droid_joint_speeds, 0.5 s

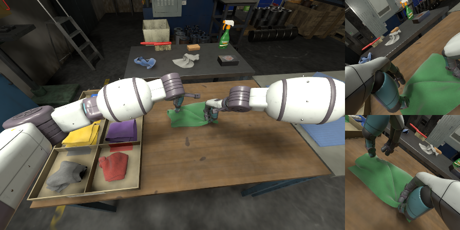R joints 111 65 -112 121 45 -51 65, 624 -258 833, -10 0 -99, 98 17 -10, 0, tips 23 52 151, 31 71 153, 6 68 152. L joints 89 25 -79 108 33 -83 70, 696 -84 882, 0 0 -100, -99 17 0, 38, tips 21 -29 153, 30 -87 155, 6 -87 155. Torso joints 456. Base. Head -6 50. Camera 204 -7 1408, 63 -6 -77, -10 -100 0

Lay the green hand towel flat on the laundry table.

[0.00, 0.00, 0.00, 0.00, 0.00, 0.00, 0.00, 1.00, 0.000, 0.000, 0.000, 0.000, 0.000, 0.000, 0.000, 0.000, 0.000, -0.01, 0.03, -0.02, 0.09, -0.04, -0.03, 0.06, 0.68, 0.000, 0.000, 0.000, 0.000, 0.000, 0.000, 0.000, 0.000, 0.000, 0.000, 0.000, 0.000, 0.000, 0.00, 0.00]
